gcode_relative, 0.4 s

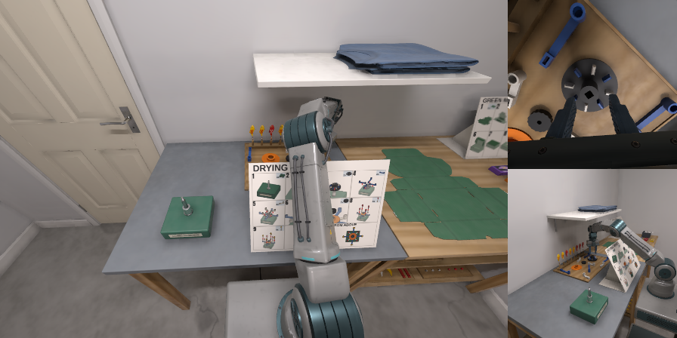R 665 -187 78, 0 0 -100, -70 -71 0, 43. Base. Camera 6 145 617, 72 -4 -69, -5 -100 0

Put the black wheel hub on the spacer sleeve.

G91 G1 X3.3 Y-1.8 Z-2.0 A0.2 B0.2 C-0.2 S42.9
